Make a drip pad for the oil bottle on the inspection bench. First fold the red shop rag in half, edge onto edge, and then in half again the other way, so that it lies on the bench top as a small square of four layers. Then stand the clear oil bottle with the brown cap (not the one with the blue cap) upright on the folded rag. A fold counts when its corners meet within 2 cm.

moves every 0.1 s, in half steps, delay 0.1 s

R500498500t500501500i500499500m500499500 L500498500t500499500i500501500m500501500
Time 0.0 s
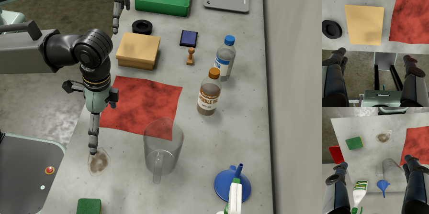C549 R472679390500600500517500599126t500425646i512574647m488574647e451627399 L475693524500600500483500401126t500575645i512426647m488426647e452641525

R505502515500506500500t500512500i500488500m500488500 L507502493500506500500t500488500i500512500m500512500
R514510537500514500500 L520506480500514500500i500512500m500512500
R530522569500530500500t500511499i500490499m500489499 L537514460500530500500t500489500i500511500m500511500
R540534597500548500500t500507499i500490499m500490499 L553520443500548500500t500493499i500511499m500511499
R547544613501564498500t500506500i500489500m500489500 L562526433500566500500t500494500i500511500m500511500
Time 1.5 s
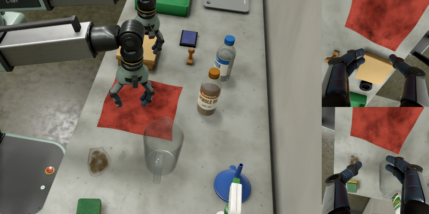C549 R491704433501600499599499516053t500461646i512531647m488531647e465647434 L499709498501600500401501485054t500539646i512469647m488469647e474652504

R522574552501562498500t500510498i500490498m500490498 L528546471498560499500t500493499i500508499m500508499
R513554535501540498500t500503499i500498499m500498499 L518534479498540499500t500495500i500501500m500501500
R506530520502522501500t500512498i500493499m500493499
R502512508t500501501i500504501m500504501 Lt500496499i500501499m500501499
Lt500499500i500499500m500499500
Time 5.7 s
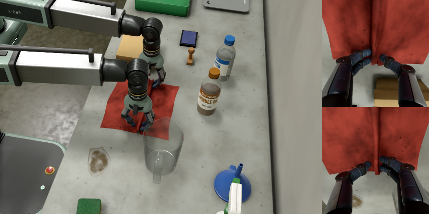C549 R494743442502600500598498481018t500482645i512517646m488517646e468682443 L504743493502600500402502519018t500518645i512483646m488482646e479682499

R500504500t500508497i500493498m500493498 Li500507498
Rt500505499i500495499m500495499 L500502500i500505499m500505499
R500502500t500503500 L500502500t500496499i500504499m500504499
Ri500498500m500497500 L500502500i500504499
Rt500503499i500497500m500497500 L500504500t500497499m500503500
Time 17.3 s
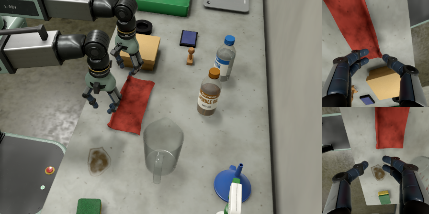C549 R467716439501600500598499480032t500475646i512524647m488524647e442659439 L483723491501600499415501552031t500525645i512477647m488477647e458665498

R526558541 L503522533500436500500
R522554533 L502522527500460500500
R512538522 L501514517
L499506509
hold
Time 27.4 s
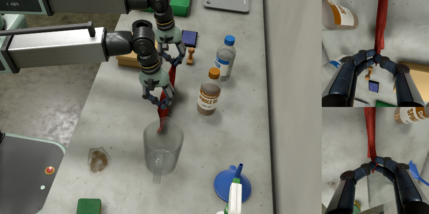C549 R511714440525597496595474481000t500493643i512507645m488506645e472658444 L523714492525597495405525518000t500506643i512492645m488492646e484658500

R449514510 L449514510
R446514511499502497500 L446514511499500497500
R444514509499502497500 L446514511499500497500
R444516509 L446514511499500497500
R446516511499500497500 L446514511
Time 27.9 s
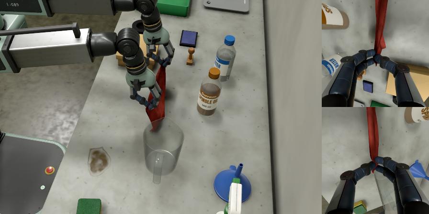C549 R501717442527596495594473481000t500493643i512507645m488506645e461661445 L513717494527596495406527518000t500506643i512492645m488492646e474661502

R449516510 L449514510499500497500
R454514509 L454514509
R462510507498500499500 L464512508
R476506504 L478506505
L489502502
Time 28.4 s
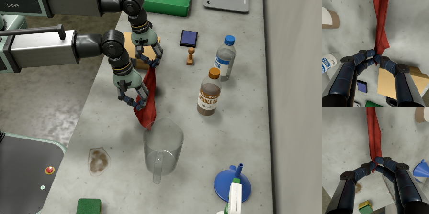C549 R492720444528596494594471481000t500493643i512507645m488506645e451664447 L504720495528596495406529518000t500506643i512492645m488492646e463665504

hold
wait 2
R496498500 L496492500
R491500499 L494488498
R487500499 L489480495500502500500
R483500496 L487474494
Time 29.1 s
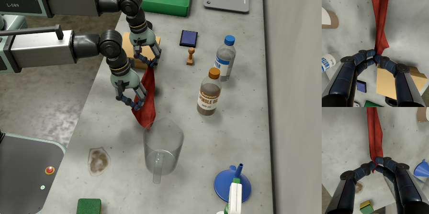C549 R491720444528596494594471481000t500493643i512507645m488506645e449665448 L503720495528596495406529518000t500506643i512492645m488492646e462665504

R482502495502500501500 L485472493
R482502495 L484472495
R483502496 L487474494
R488500497 L489478495
hold
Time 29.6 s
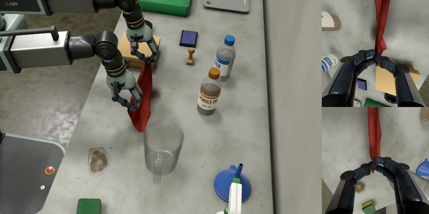C549 R488721443528596494594472481000t500493643i512507645m488506645e446665447 L500715494528596494406529519000t500506643i512492645m488492646e459661503

R496498500
hold
hold
hold
hold
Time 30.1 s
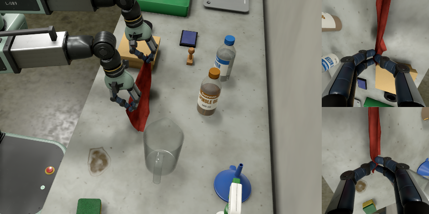C549 R487721443528596495594472481000t500493643i512507645m488506645e445665447 L499713494528596494406529519000t500506643i512492645m488492646e458659503

hold
R494506498503498499500 L492498497503500499500
R486514496509498501500 L485498493507500500500
R475526494516498501500 L477498488515498502500
R469532492522496502500 L472500484522496502500
R468536491527496503500 L469500482527496503500
R468538491527496503500 L469502482528496504500
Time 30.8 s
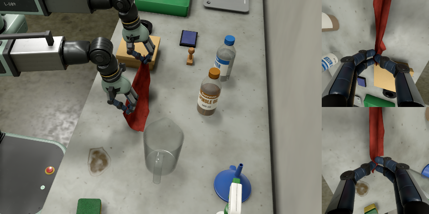C549 R484724443527596502594474480000t500493643i512507645m488506645e442668443 L497713493527596501406527520000t500506643i512492645m488492646e456659499

R471532493522496502500 L472500484524496503500
R475526494518498502500 L477500488517496504500
R483516496
hold
hold
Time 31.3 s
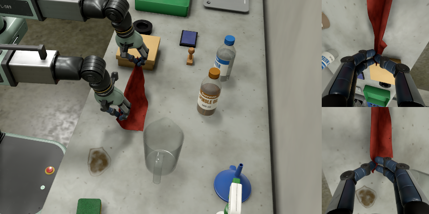C549 R478731442526595516595478479000t500493643i512507645m488506645e438674435 L491714490525595516405522521000t500506643i512492645m488492646e453660490

hold
hold
hold
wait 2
R499482502496500500500 L499498502498502499500
R498466503491500499500 L498496503494502498500
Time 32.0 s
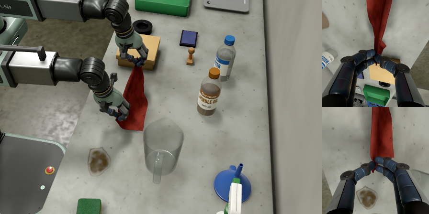C549 R478731442525595517595478478000t500493643i512507645m488506645e437674434 L491714490525595516405521521000t500506643i512492645m488492646e453660489

R496444507485502498500 L494492510486502496500
R494430513477502495500 L490490520477504495500
R491424518473504494500 L482490531473504494500
R487424525470504495500 L476490537471504493500
R488436523474504496500 L476492537475504494500
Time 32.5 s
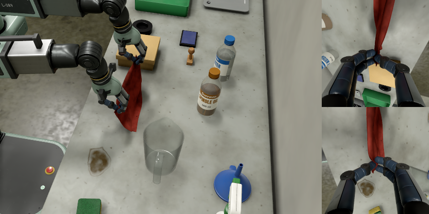C549 R477721443527596506595474480000t500493643i512507645m488506645e436666441 L490713492527596506406526521000t500506643i512492645m488492646e450659496

R488452519483502496500 L480494532483502496500
R492472512489502498500 L486496522
L492498512496500500500
hold
R498496499500500500500
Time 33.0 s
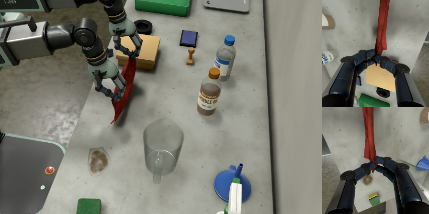C549 R475712446530595494594470482000t500493643i512507645m488506645e433659449 L486712498530595495407530519000t500506643i512492645m488492646e444659507

R498498499
L500498500
hold
hold
R500498500
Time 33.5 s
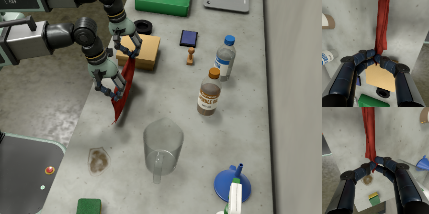C549 R475712446530595494594470482000t500493643i512507645m488506645e433659449 L486712498530595494407530519000t500506643i512492645m488492646e444659507

hold
hold
hold
hold
hold
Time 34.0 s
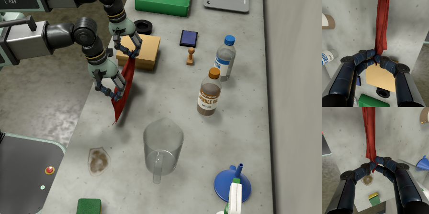C549 R475712446530595494594470482000t500493643i512507645m488506645e433659449 L486712498530595494407530519000t500506643i512492645m488492646e444659507

hold
hold
hold
hold
R585492483 L585492483
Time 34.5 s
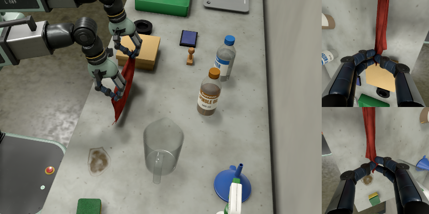C549 R475712446530595494594470482000t500493643i512507645m488506645e433659449 L486712498530595494407530519000t500506643i512492645m488492646e444659507

R668486467 L668486467
R720488455 L720488455
R717500458 L717500458
R609552477 L608554479
R471622505 L470624507
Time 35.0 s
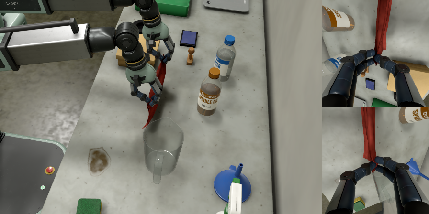C549 R507711440529596494594471482000t500493643i512507645m488506645e461657445 L518711491529595494406530519000t500506643i512492645m488492646e472657501

R361648528 L361646528
R313620537 L313618537
R341568529 L342568532
R401532518 L402532520
hold
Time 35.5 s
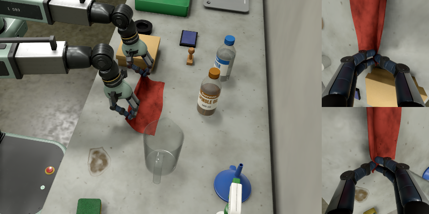C549 R484733445530595494593469482000t500493643i512507645m488506645e443675448 L495733496530595494407531519000t500506643i512492645m488492646e454675505

hold
L497500501
hold
hold
R494504501499500497500 L494504501499500497500
R487514501498500492500 L489514502500500493500
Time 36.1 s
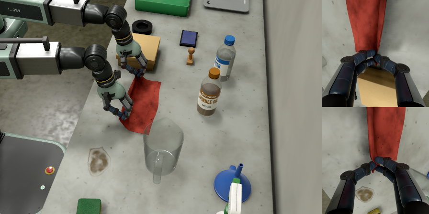C549 R481734445530595494594470482000t500493643i512507645m488506645e437677449 L492734497530595494407531519000t500506643i512492645m488492646e449677506

R476524504498500485500 L478524505498500485500
R468532506496500476500 L468532506496500476500
R465530506494500475500 L464530508494500475500
R468522506495500478500 L467524507495500478500
R478514505 L478514505
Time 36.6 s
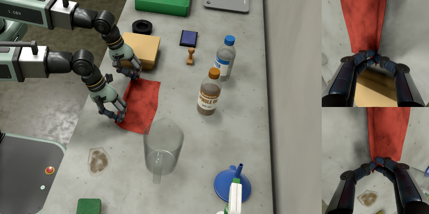C549 R476739446541591492589458483000t500493643i512507645m488506645e427682450 L487739498541591492411542518000t500506643i512492645m488492646e439682508

R486506503500500493500
L494502501499500497500
hold
hold
L500498500
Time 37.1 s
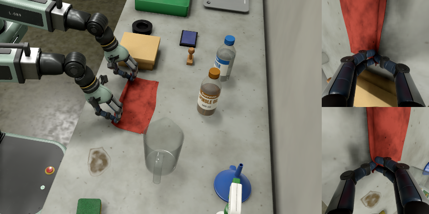C549 R474740447545589491587454483000t500493643i512507645m488506645e421685451 L485741498545589491413546517000t500506643i512492645m488492646e433685509

hold
hold
hold
hold
L501500498
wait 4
Ri500496499
Rt500500499i500501500m500500499 Lt500500499i500500499m500501499
Rt500492502i500508501m500508501 Lt500509501i500493501m500493500
Rt500487502i500513501m500513501 Lt500514502i500489501m500488501
Rt500487502m500512502 Lt500514502i500489501m500488501
Rt500492501 Lt500508501i500493501
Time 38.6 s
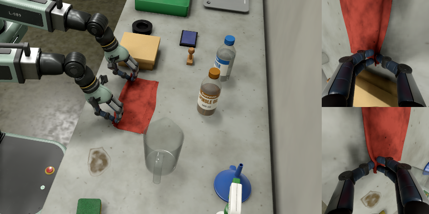C549 R474740447545589491587454483009t500487644i512513646m488512645e421685451 L485741498545589491413546517009t500513644i512487646m488488646e433685509

hold
Lm500499500
R500496500 L499496502t500501501
R497488501500500504500 L496486502500500504500
R492476502501500510500 L491474504501500510500t500501501
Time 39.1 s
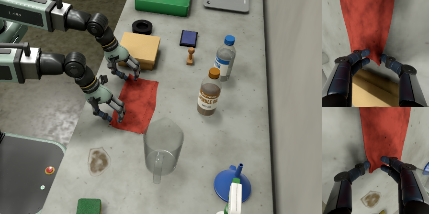C549 R474740447545589491587454483024t500479645i512520646m488519647e421685451 L485741498545589491413546517023t500521645i512480647m488480646e433685509

R490458501504500517500 L491456504503500518500
R491442499504500524500 L491440504506500525500t500507500i500493500m500493500
R492424490504500527500 L494426501506500528500t500513499i500487500m500487500
R492414476504500527500 L500422496506500528500i500488500
R489412446506500525500 L511432483504500524500t500507500
